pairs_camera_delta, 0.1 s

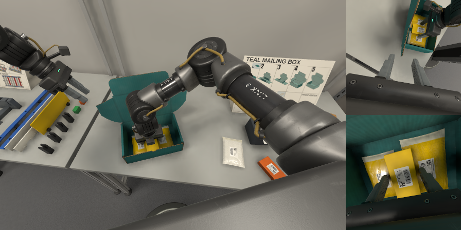R -103 118 686, -6 44 90, 97 -20 16, 71. L -327 -74 538, 48 50 72, 25 71 -66, 40. Head -14 52. Camera 650, 0 -61 -79

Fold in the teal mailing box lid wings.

R: position x=+0 y=-2 z=-2 | L: position x=+0 y=+0 z=+0 | head pan=-0.1 tilt=+0.0
